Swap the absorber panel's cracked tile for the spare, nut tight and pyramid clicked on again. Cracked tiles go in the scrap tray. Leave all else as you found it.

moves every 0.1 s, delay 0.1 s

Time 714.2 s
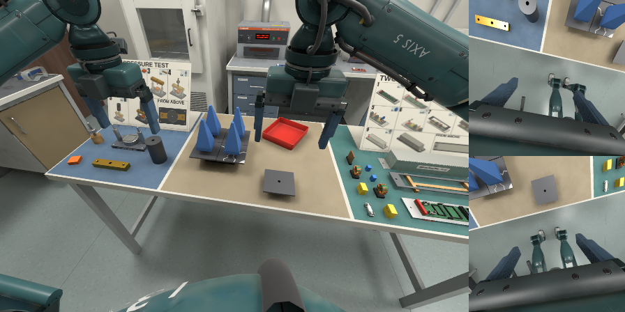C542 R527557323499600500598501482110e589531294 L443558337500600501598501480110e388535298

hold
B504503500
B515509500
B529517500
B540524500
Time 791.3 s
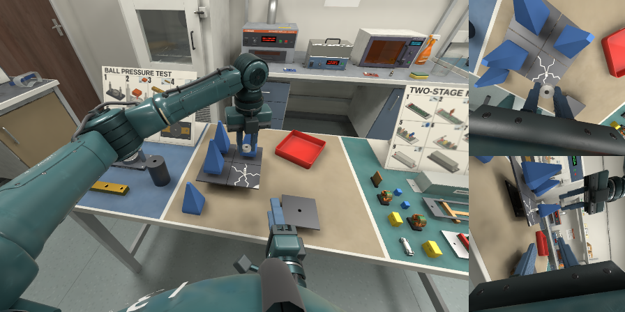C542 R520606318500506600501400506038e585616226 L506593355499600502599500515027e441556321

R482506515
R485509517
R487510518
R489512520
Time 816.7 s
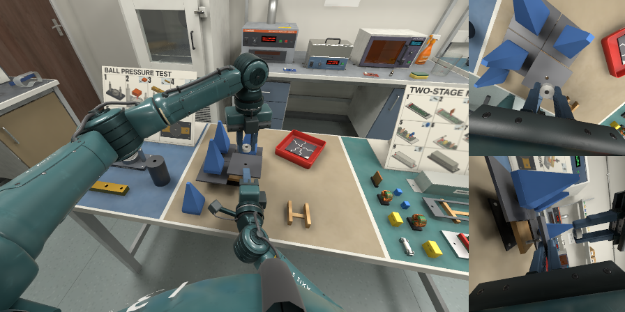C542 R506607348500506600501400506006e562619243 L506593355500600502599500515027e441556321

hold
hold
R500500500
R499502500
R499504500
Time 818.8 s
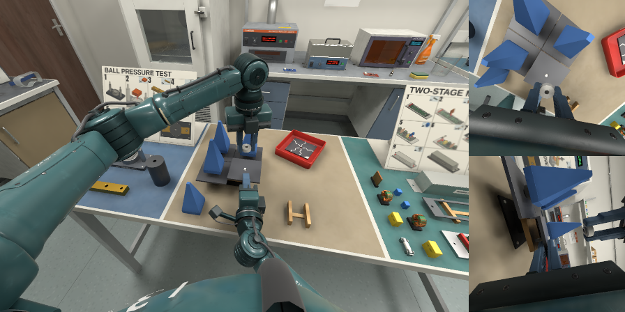C542 R506612348500507600501400507006e562619242 L506593355500600502599500515027e441556321

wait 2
R499500499501499500500
R499502499
R500503499
R500504499
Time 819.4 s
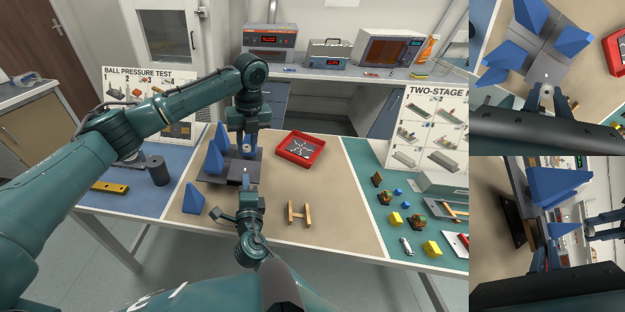C542 R506613348499506600501400506006e562619242 L506593355500600502599500515027e441556321

R500504500
R500504500
R500503500
R500502500
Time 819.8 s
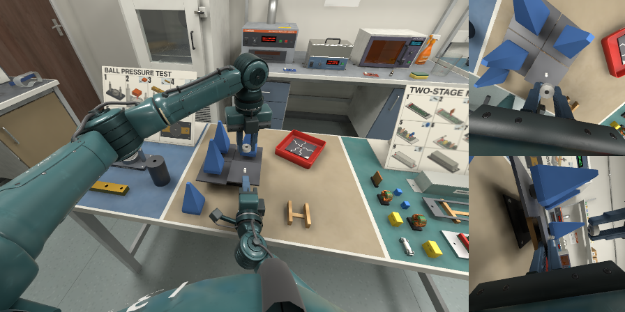C542 R506615348499506600501400506006e562619242 L506593355500600502599500515027e441556321

R500502500
R500502500
R500501500
R500501500
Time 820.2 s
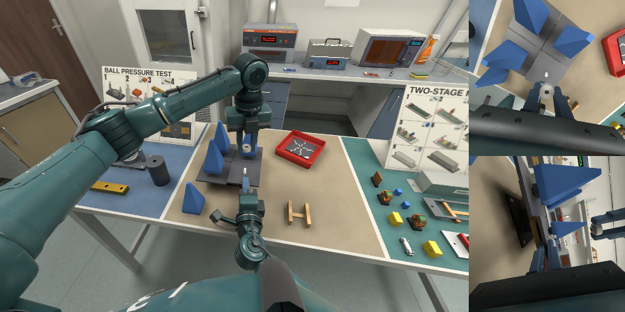C542 R506616348499507600501400507006e562619241 L506593355500600502599500515027e441556321

R500501500
R500501500
hold
R500501499
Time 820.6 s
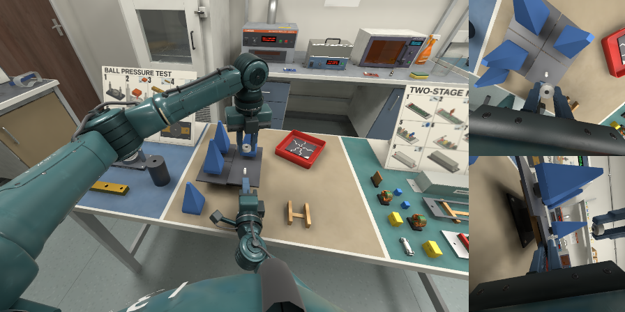C542 R506617348499506600501400506006e562619241 L506593355500600502599500515027e441556321

hold
R500501499
R500501500499499499500
hold
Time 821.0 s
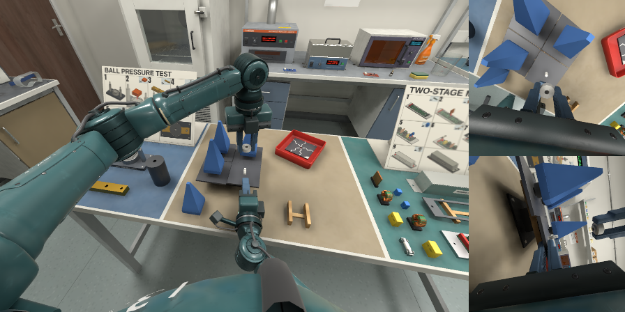C542 R506617348499506600501400506006e562619241 L506593355500600502599500515027e441556321

R500500500500500500500
hold
hold
hold
hold
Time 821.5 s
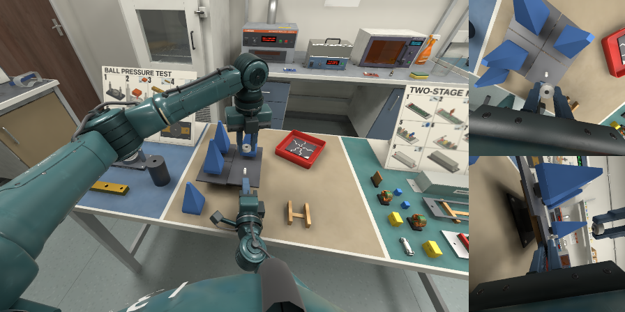C542 R506617348499506600501400506006e562619241 L506593355500600502599500515027e441556321

hold
R500499500499500499500
hold
R500500499500501500500
R500500499500501500500
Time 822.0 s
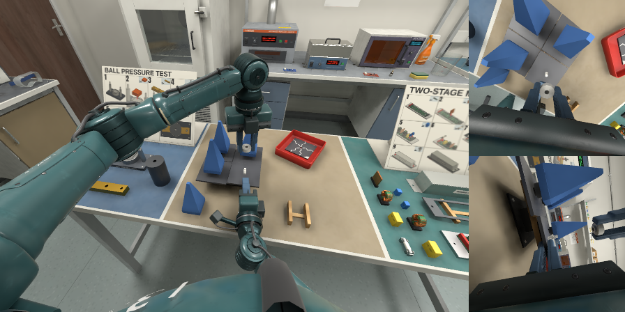C542 R506617348499506600500400506006e562619241 L506593355500600502599500515027e441556321

hold
R500499500
hold
hold
R500500500
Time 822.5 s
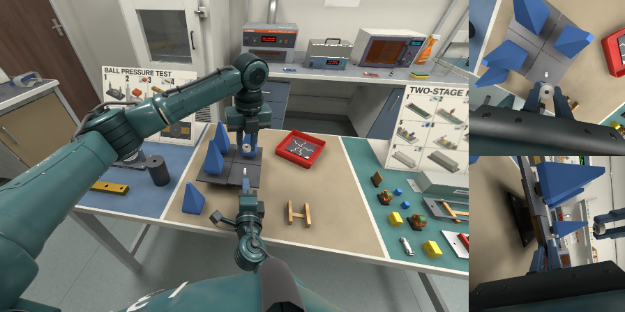C542 R506618348500507600500400507006e562619241 L506593355500600502599500515027e441556321

hold
hold
hold
R499500500501500500500
hold
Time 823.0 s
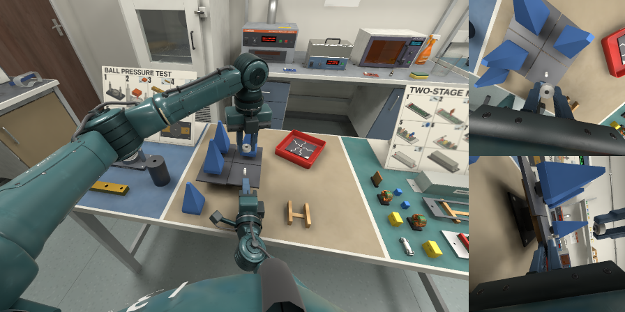C542 R506618348500507600500400507006e562619241 L506593355500600502599500515027e441556321

R500500500500500500520
R500500500
hold
hold
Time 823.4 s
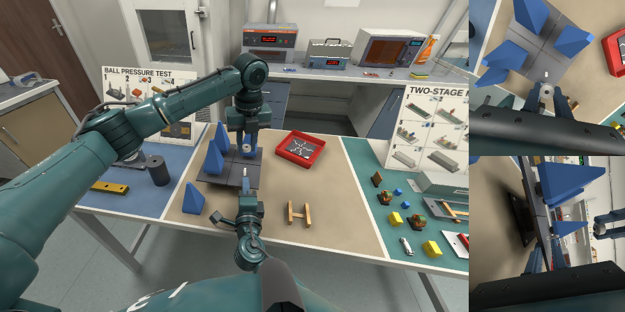C542 R506618348500506600500400506022e561619241 L506593355500600502599500515027e441556321

hold
hold
R500501497
R500501494
R500500490
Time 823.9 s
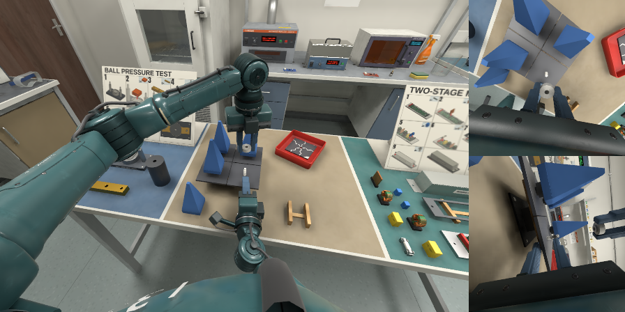C542 R506618347500506600500400506026e561619241 L506593355500600502599500515027e441556321

R500500487
R500501484
R501500482
R502499482
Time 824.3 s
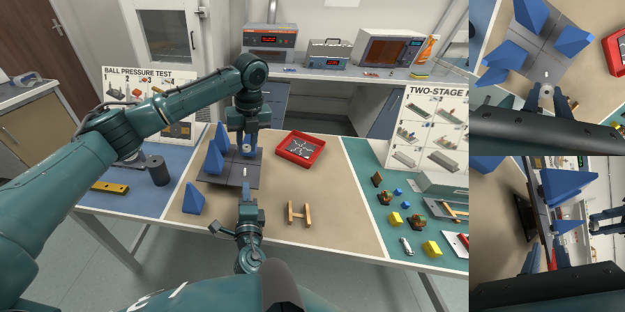C542 R506618341500506600500400506026e563620237 L506593355500600502599500515027e441556321

R505497483501500500500
R508496485e515499494
R510495486e517498496
R510495489
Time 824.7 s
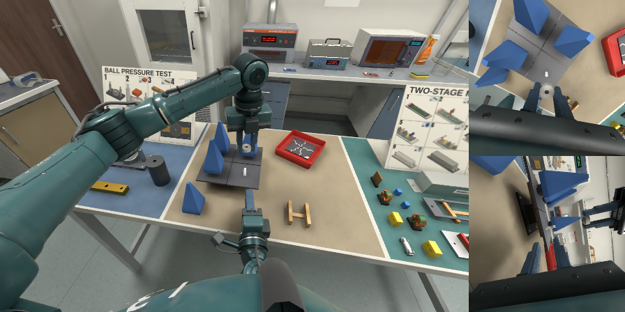C542 R510613334500506600500400506026e569617231 L508590354500600502599500515027e443552321

R508495490
R506496492
R504498495
R502499498
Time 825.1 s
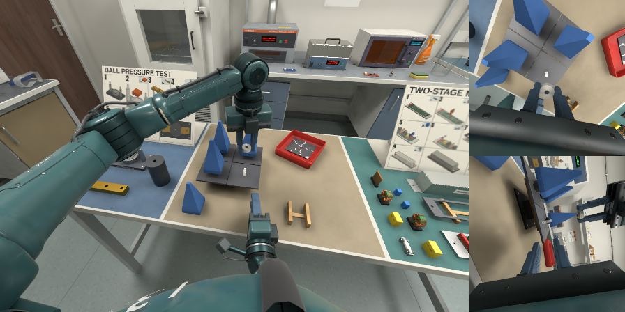C542 R513610331500506600500400506026e573615230 L508589356500600502599500515027e442551323

hold
hold
L500503500
L500506500
L500510500
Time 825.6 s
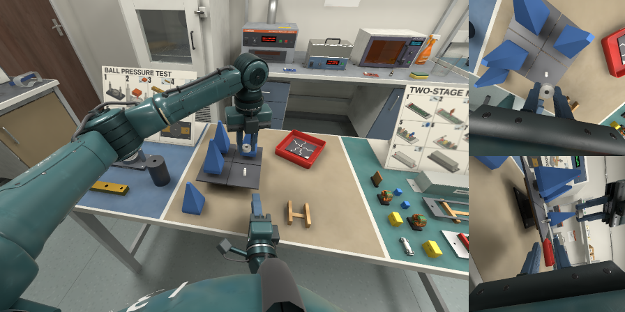C542 R514610331500506600500400506026e574615229 L508589356500600502599500515027e442551323

L500512500
L500515500
L500517500
L500518500
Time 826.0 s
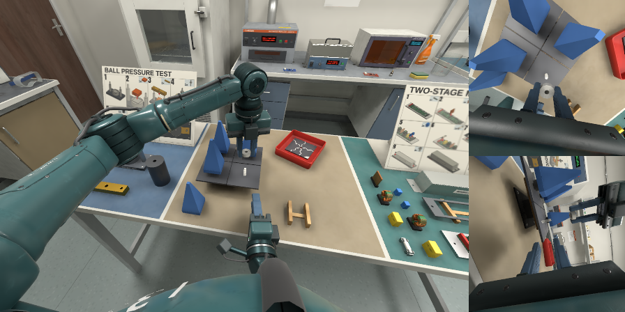C542 R513610331500506600500400506026e574615229 L508594356499600502599500515027e442554322

L500517500
L500516499
L500514500
L500511500
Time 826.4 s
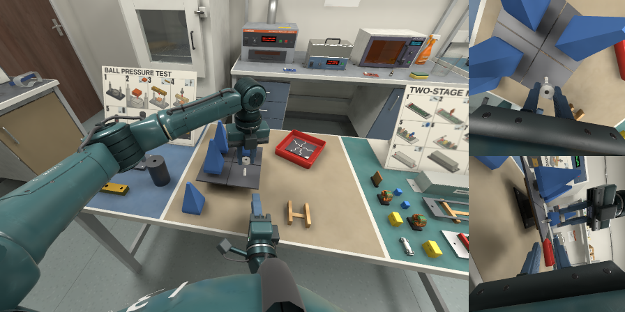C542 R513610331500506600500400506026e574615229 L508602356500600501599500515027e442558321

L500507500
L500503500
hold
hold
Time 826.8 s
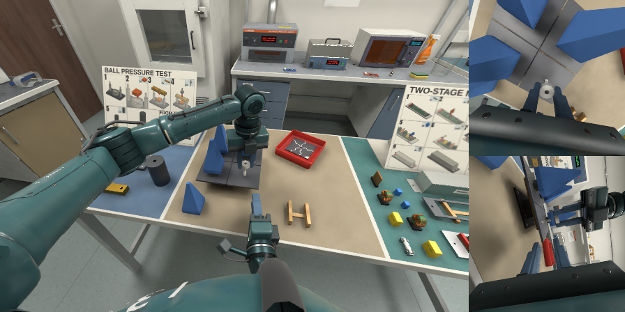C542 R513610331500506600500400506026e574615229 L508605356500600502599500515027e442560321

hold
L500501499
L500502499
L500502499
L500502500
L500502500
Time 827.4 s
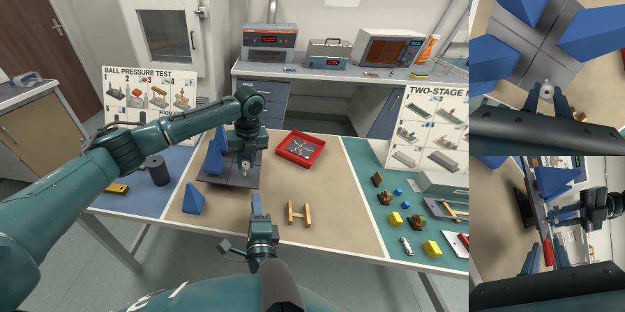C542 R513610331500506600500400506026e574615229 L508606356500600502599500515027e441560321

L500503500
hold
L500502500
L500503500
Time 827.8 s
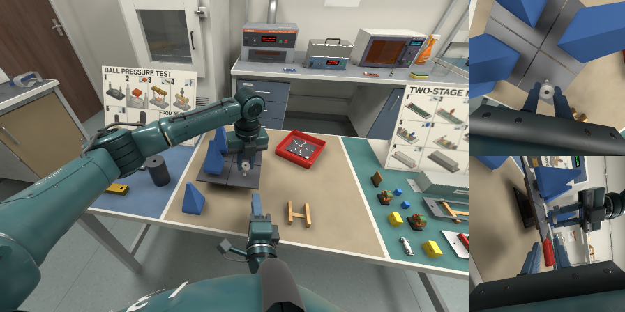C542 R513610331500506600500400506026e574615229 L508607356500600502599500515027e441561321

L500503500
L500503500
L500504500
L500500500
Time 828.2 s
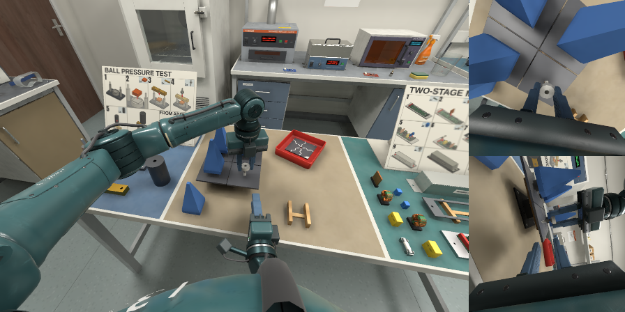C542 R513610331500505600500400505026e574615230 L508608356500600502599500515027e441561321

hold
hold
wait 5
L500501500
L500502500
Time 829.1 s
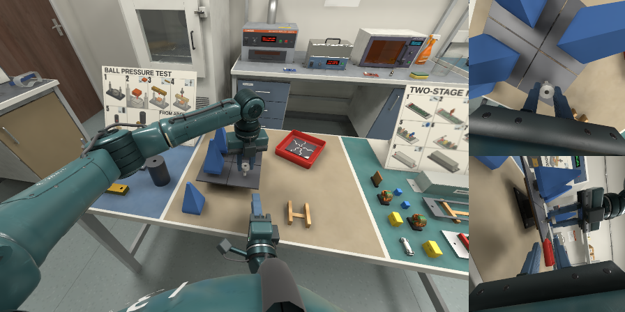C542 R514611329500506600500400506026e574616228 L508609354499600502599500515027e442562319

L500502500
L500502500
L500503500
L500503500
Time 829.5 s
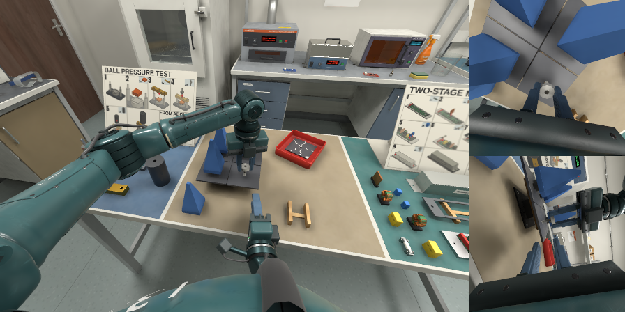C542 R513610331500506600500400506026e574615229 L508608356500600502599500515027e442561320

L500503499
L500504499
L500505500
L500505500
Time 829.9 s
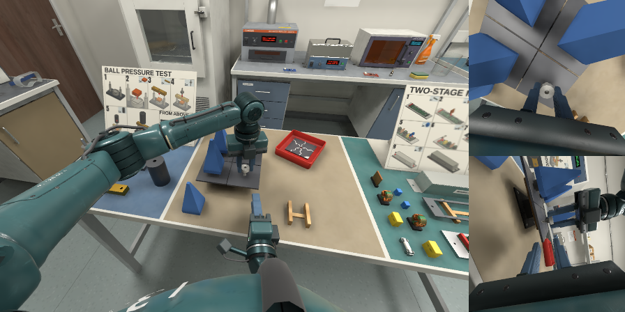C542 R513610331500506600500400506026e574615229 L508610356500600502599500515027e441562320

L500505500
L500504500
L500503500
L500503500
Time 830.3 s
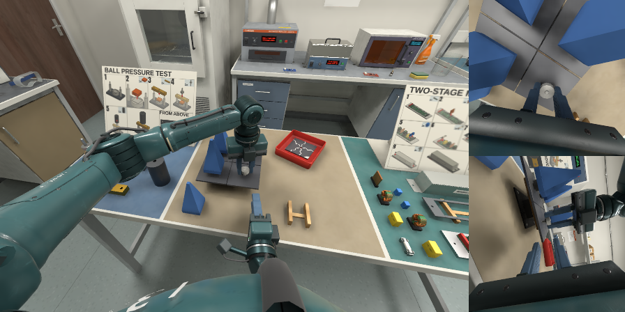C542 R513610331500506600500400506026e574615229 L508612356500600502599500515027e442563320

hold
L500502500
L500502500
L500502500
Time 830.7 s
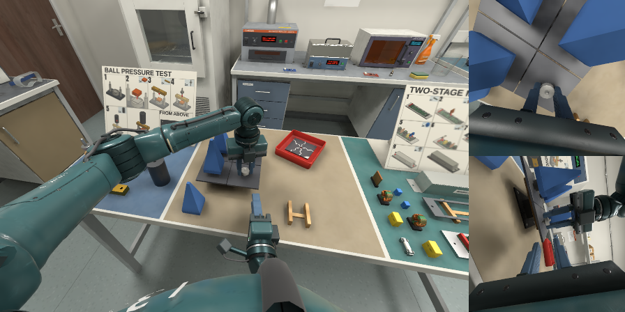C542 R513610331500506600500400506026e574615229 L508613356500600502599500515027e442563320

hold
L501501499
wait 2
L501501499500509500507
L501501499500518500500
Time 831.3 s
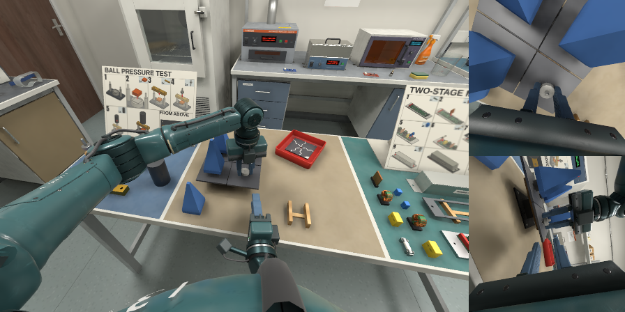C542 R514611329500506600500400506026e574616228 L508615354500600502599500515027e442565318

L501501499500528500500
L501501499500537500500
L501501499500541501500
L501501499500541501500
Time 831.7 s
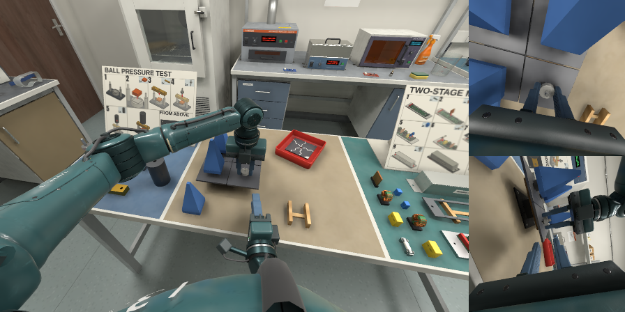C542 R514611329500506600500400506026e574616228 L508615354500600502597500476027e442564319

L500501499500540501500e499493502
L500501499500539500500
L500501499500532501500
L500501499500523501500
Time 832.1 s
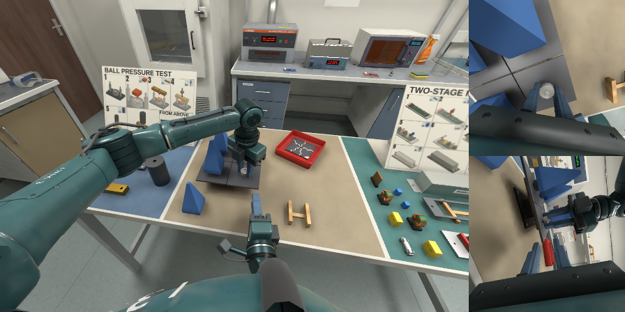C542 R514610331500506600500400506026e574615229 L508614356501600502566501425027e441560321

L501501499500513500500
hold
hold
L500500500
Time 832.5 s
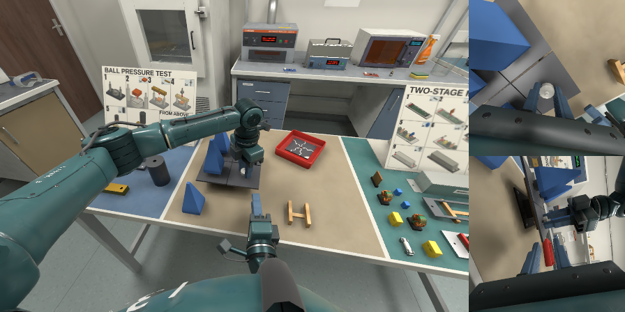C542 R514611329500506600500400506026e574616228 L509615354501600502548501412027e441561319

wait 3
L500500500500500500515
L500500500500500500509
hold
hold
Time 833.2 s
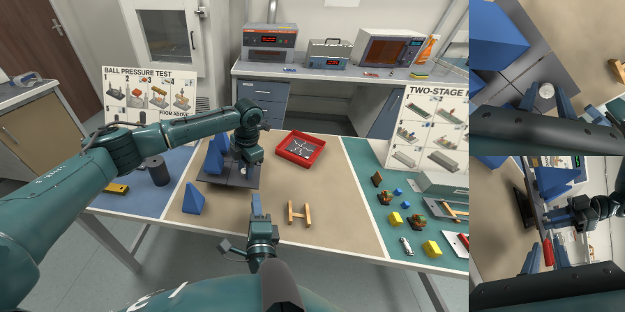C542 R513610331500506600500400506026e574615229 L508614356501600502548501412036e441560321

L500500500500499500500
L500500500500492500500
L500501499500481500500
L501501499500468500500
L500501500500458500500
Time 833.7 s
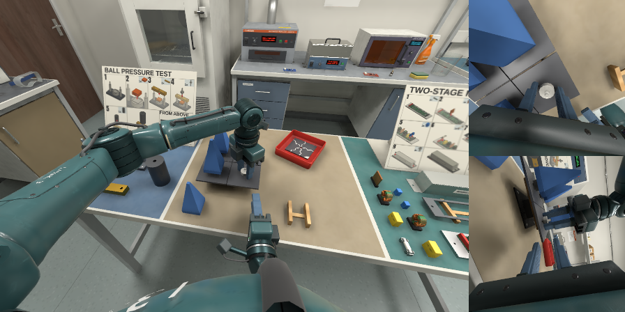C542 R513610331500506600500400506026e574615229 L508614356501600502560501420036e441560321

L500500500500453500500
L500500500500451499500e501504499
L500500500500451499500
L499501500500451500500
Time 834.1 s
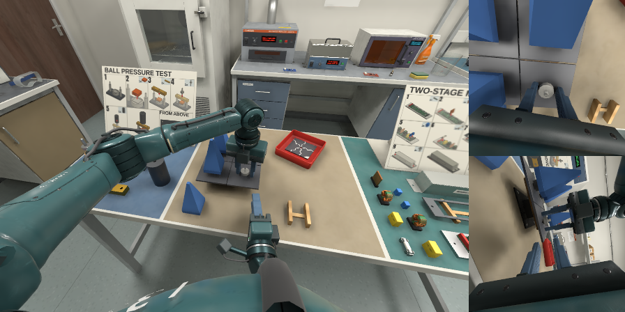C542 R514611329500506600500400506026e574616228 L509615354500600502597501476036e442564318

L500500500500451500500
L500499501500450499500
L500500500500451499500e501506498
L500500500500451500500
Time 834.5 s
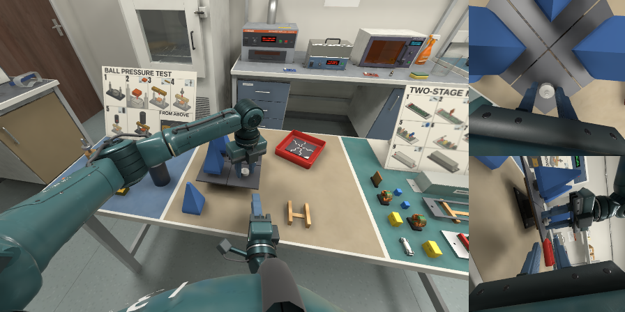C542 R512615330500506600500400506026e572620228 L506618354499600501587500549036e441571317

L500500500500451500500
L500501500500452499500
L500500500500460499500e502505498
L500500500500470500500
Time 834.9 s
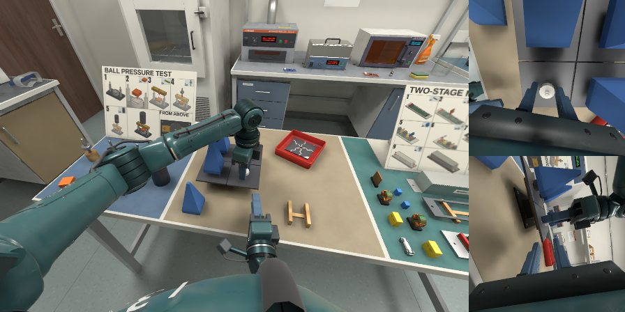C542 R512615330500506600500400506026e572619228 L506618354499600501531500595036e442574316

L500500500500483500500
L500501500499494500500
L500500500499499500500
hold
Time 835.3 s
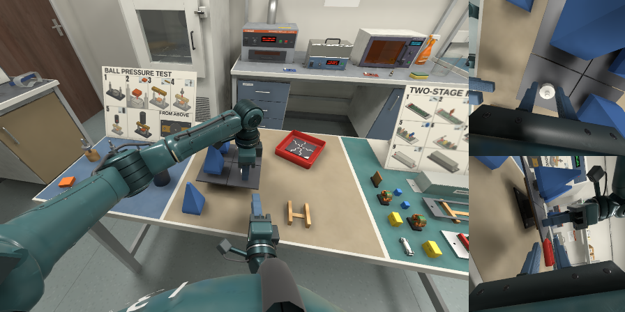C542 R512615330500506600500400506026e572619228 L506619354499600500502500600036e442575316

hold
L500500500500500500497
hold
L500500500500500500497
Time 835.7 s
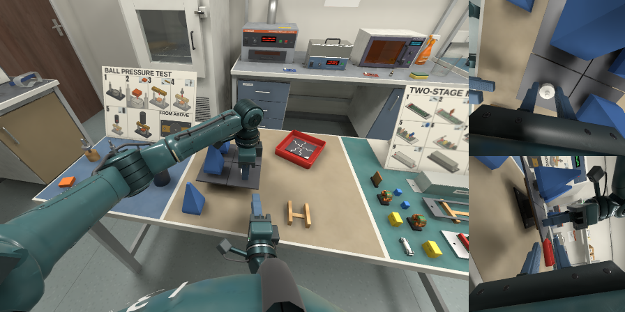C542 R512615330500506600500400506026e572619228 L506619354499600499502501600033e443575316

hold
L500500500500500500497
hold
L500500500500500500497
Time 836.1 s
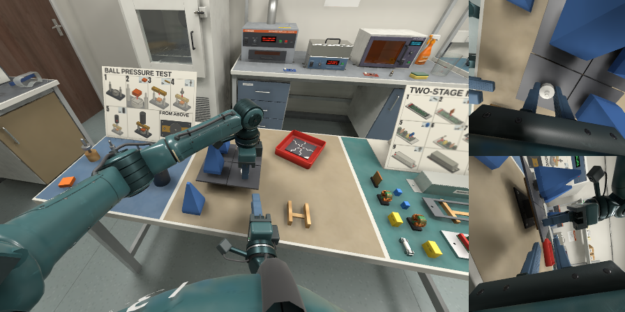C542 R512615329500506600500400506026e572619228 L506619354499600499502501600027e443575316

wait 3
L500500500500511500500
L500500500500523500500
L500500500500534500500
L500500500500544500500
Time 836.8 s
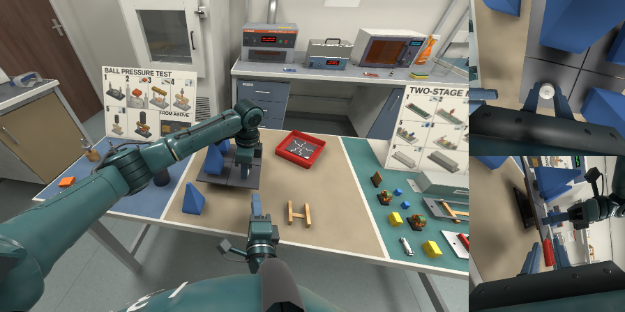C542 R512615330500506600500400506026e572619228 L506619354499600500525501597027e442575316

L500500500500548500500e496490504
L500500500500549500500
L500500500500549500500
L500500500500549500500
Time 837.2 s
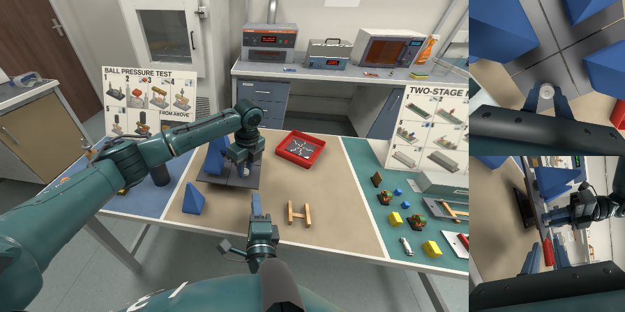C542 R512615330500506600500400506026e572619228 L506619355499600500583501556027e441571318

L500500500500550500500
L500500500500549500500
L500500500500548500500e498491503
L500500500500549500500
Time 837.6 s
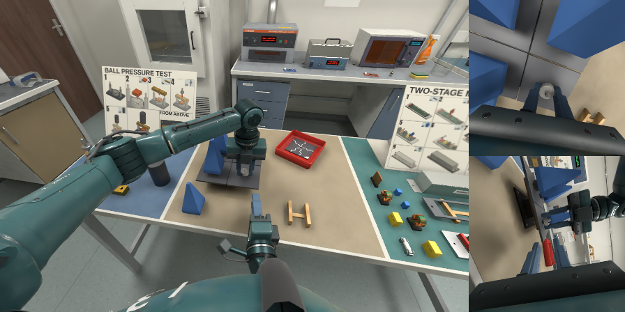C542 R512615330500506600500400506026e572619228 L506619355500600501599501484027e440569318

L500500500500549500500
L500500500500548500500
L500500500500539500500
L500500500500528500500
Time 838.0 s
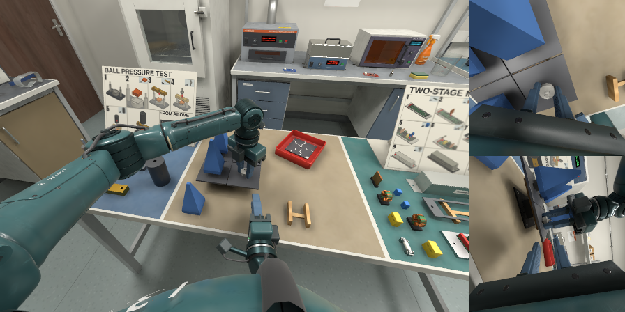C542 R512615330500506600500400506026e572619228 L506619354500600501564501423027e440566319

L500500500500515500500
hold
hold
L500500500500500500509
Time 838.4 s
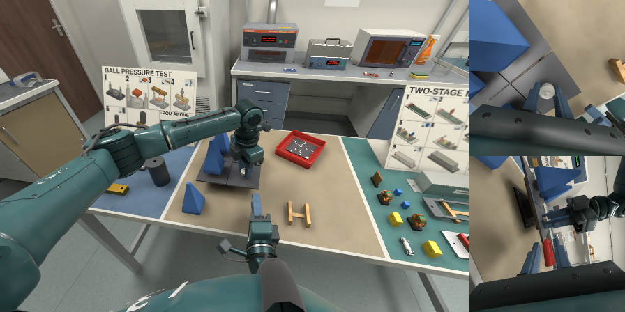C542 R512615330500506600500400506026e572620228 L506619354500600501548501412027e440565319

hold
hold
hold
L500500500500498500500
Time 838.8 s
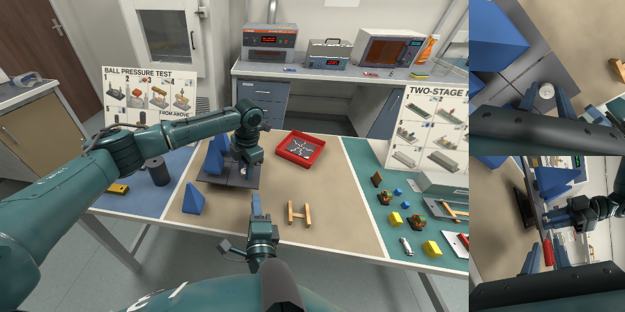C542 R512615330500506600500400506026e572620228 L506619354500600501548501412036e440565319

L500500500500489500500
L500500500500478500500
L500500500500466500500e500501500
L500500500500456500500
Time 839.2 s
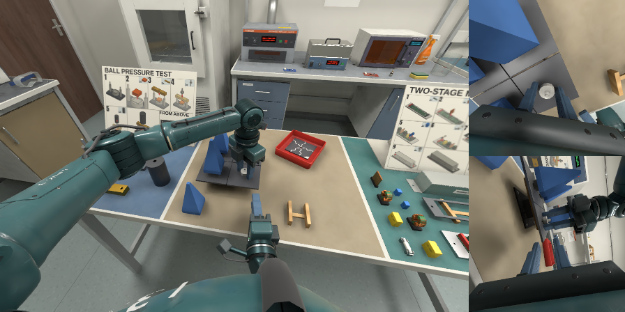C542 R512615330500506600500400506026e572620228 L506619355500600501567500426036e440566319

L500500500500452500500
L500500499500451500500
L500499500500450500500
L500500500500451500500e502504499
